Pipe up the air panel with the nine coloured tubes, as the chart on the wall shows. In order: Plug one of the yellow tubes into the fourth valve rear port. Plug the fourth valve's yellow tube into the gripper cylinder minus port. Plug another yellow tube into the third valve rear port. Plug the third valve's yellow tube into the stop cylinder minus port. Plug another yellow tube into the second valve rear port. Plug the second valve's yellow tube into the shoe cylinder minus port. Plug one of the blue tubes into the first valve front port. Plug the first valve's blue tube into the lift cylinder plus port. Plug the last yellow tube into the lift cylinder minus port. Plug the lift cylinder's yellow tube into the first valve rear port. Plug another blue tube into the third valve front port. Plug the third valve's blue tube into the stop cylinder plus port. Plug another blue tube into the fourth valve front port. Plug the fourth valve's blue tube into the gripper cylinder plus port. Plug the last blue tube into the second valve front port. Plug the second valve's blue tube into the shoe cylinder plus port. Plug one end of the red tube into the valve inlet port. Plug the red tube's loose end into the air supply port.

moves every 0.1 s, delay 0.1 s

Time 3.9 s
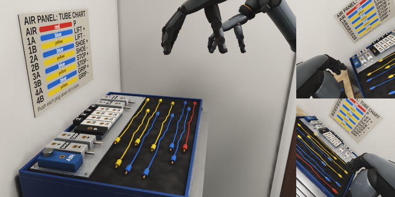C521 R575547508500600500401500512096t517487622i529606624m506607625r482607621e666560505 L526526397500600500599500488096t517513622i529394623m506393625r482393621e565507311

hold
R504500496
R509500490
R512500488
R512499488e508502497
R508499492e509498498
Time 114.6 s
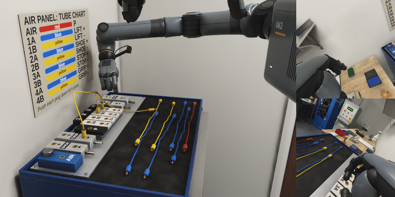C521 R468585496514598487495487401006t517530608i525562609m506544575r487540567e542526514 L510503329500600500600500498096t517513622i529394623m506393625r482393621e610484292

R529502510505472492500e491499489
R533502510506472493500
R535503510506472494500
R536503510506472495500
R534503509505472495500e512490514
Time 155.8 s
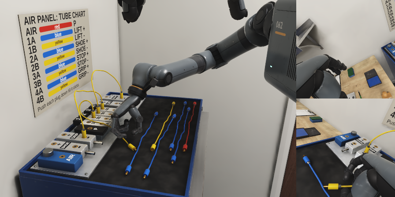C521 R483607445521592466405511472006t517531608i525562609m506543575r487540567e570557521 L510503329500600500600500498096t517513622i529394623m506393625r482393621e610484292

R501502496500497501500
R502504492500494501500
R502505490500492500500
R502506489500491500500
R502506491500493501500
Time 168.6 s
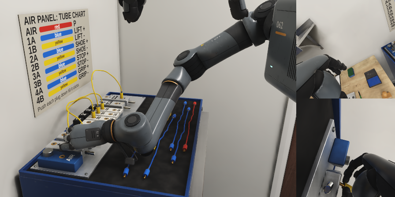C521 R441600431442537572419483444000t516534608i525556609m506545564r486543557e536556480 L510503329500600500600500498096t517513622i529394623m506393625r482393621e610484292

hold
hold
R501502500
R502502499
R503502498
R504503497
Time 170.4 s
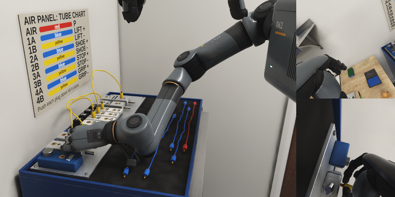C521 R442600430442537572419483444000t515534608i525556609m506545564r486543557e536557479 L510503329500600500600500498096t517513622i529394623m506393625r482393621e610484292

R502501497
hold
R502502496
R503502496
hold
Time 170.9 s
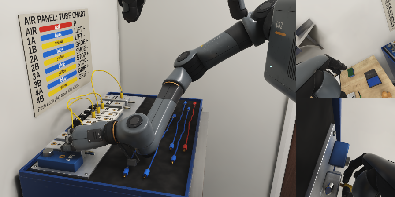C521 R442600430442537572419483444000t516534608i525556609m506545564r486543557e536557479 L510503329500600500600500498096t517513622i529394623m506393625r482393621e610484292

R501503498
hold
hold
hold
hold
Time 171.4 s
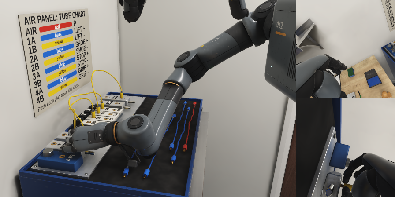C521 R443600429442537572419483444000t517533608i525555609m506545564r486543557e536557479 L510503329500600500600500498096t517513622i529394623m506393625r482393621e610484292

hold
R501502500
R500503501
hold
R500503500
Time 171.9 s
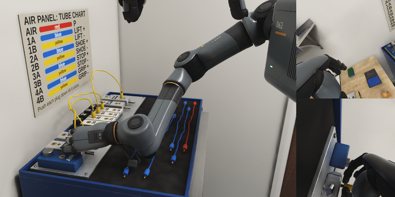C521 R443600429442537572419483443000t517533608i525555609m506545564r486543557e536557479 L510503329500600500600500498096t517513622i529394623m506393625r482393621e610484292

R499504500
R500504499
hold
R500503500
hold
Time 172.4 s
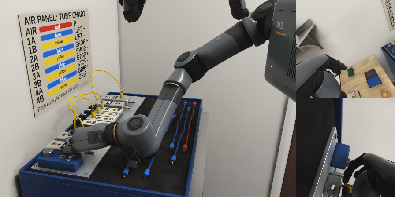C521 R442601429442537572419483444000t517533608i525555609m506545564r486543557e537557478 L510503329500600500600500498096t517513622i529394623m506393625r482393621e610484292

hold
R500501500t502506498i500495497
R500500500t500501500i500499500
Rt500499500i500501500
R500499500t500498500i500502500
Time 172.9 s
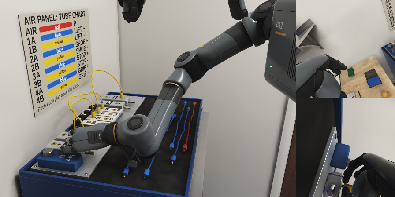C521 R442601429442537572419483443001t517533608i525556609m506545564r486543557e537557479 L510503329500600500600500498096t517513622i529394623m506393625r482393621e610484292

R500495501t500497500i500503500
R500491501499500500500t500497500i500503500
R500492501496500499500i500504500m500499503r500499503e498494506
R499494501492500497500t500500499m500499507r500498506
R499495502488500496500m500499508r500497507
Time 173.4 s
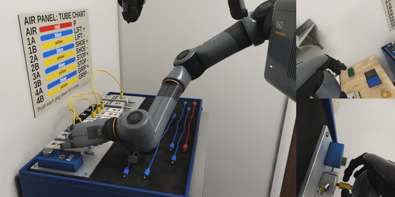C521 R442598429442541570419482444006t517530608i525560609m506544565r486543558e536556480 L510503329500600500600500498096t517513622i529394623m506393625r482393621e610484292

R499494502485500495500m500500506r500498506
R499493503484500495500t501501500m500500505r500499504
R499493502483499495500r500500503
R499494503483499495500
R499494503484500495500
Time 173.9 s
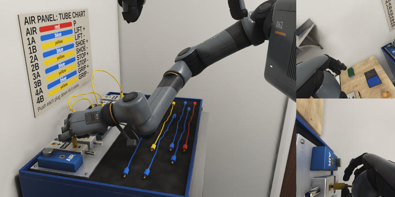C521 R442596430447565554418474450005t517531608i525561609m506543574r487540566e538555488 L510503329500600500600500498096t517513622i529394623m506393625r482393621e610484292

R499494502486500495500e503497512
R499495502488500496500e502496511
R499496502490500497500
R499498502493500498500
R500499501497500499500
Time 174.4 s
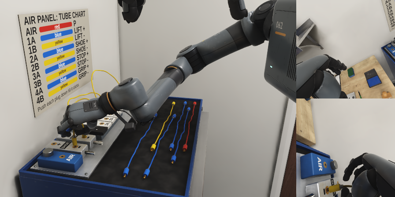C521 R442594430452580537415468457005t518531608i525561609m506543574r487540566e540554494 L510503329500600500600500498096t517513622i529394623m506393625r482393621e610484292

hold
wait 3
R499501500t500505500i500495500
R499503500500500499500
Ri500494500
R500502500t500503500i500494500
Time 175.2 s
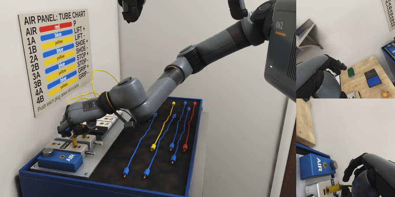C521 R442595430453581536415469458000t518534608i525558609m506543574r487540566e540554494 L510503329500600500600500498096t517513622i529394623m506393625r482393621e610484292

R500502500t500503500i500494500
R500502500t500498500i500494499
Rt501503498i500495497
Rt501505497i500495496m500500498r500500498
Ri500496497
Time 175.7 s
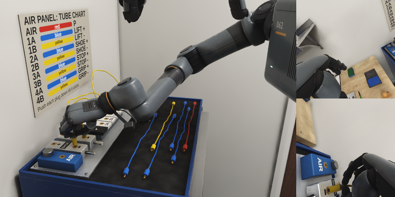C521 R442595430453581535415469457000t517534608i524552610m506543574r487540566e540554494 L510503329500600500600500498096t517513622i529394623m506393625r482393621e610484292

R500503501t501507497i500495497m500500497r500500497
R500506501m500500497r500500497
R500509501t502507497i500494497
R500511501
R499514502t503508497i500493497m500501498r500501498
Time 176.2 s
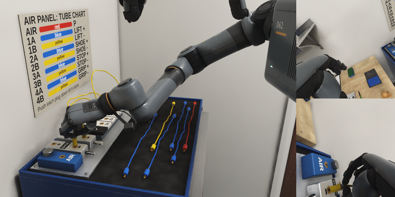C521 R442595430452581535415469457000t516535607i524552608m506543571r487540563e541555494 L510503329500600500600500498096t517513622i529394623m506393625r482393621e610484292

R499516502
R500517502t504509497i500492496m500500498r500501498
R499517503
R500517503t504509496i499491495m500500498r500501498
R500517503
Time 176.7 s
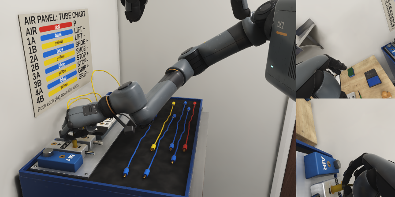C521 R441597430452580535416468457000t514537606i524552607m506544568r487541560e541556493 L510503329499600500600501498096t517513622i529394623m506393625r482393621e610484292

Rt504510496i499490495m500501498
hold
Rt505511496i499489495m500500498r500500499
hold
R500515503
R500512503i499488495m500500499r500501498
R500508503
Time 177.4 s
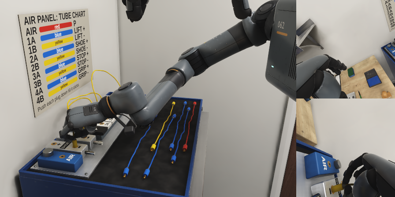C521 R441598430452580535416467458000t514538606i524553607m506545565r487542558e541556493 L511503329499600500600501498096t517513622i529394623m506393625r482393621e610484292

R499503502
R499500502
R499498502
R500497502
hold
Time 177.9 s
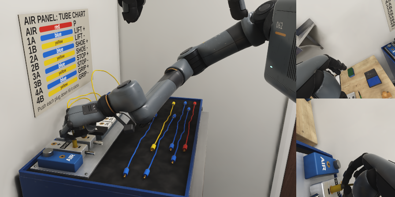C521 R441597430453581535415469457000t515537607i524551609m506545564r486543556e541556493 L510503329500600500600500498096t517513622i529394623m506393625r482393621e610484292

Rt504512494i499488492m500500499
hold
hold
R500500501t504511494i499490493m500500501r500499501
R500500500t504505497i500497496m500499505r500498504
R503498497t503496500i501507499m500501507r500499505
